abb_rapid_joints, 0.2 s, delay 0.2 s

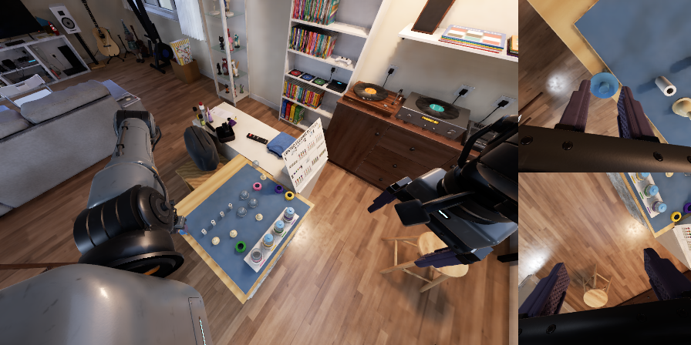R joints 150 -7 -130 86 -44 62 -172, 461 47 1424, 0 0 -100, 0 100 0, 94. L joints 10 86 -118 107 19 -21 -29, -50 483 860, 0 0 -100, 92 -40 0, 36. Torso joints 774. Base. Camera 191 66 1738, 25 53 -81, 91 -42 0
T_ROB_R: MoveAbsJ [150.0,-6.8,-129.7,85.7,-43.8,62.5,-172.4], vmax, fine, tool0;
T_ROB_R: g_MoveTo 94.0;
T_ROB_L: MoveAbsJ [10.2,85.9,-118.3,107.3,19.4,-20.6,-28.6], vmax, fine, tool0;
T_ROB_L: g_MoveTo 35.7;
Set_torso [774.2];
Set_base [0.0,0.0,0.0];

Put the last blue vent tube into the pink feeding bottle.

T_ROB_L: MoveAbsJ [10.2,84.3,-118.3,105.3,19.3,-20.3,-27.7], vmax, fine, tool0;
Set_base [0.0,0.1,0.0];
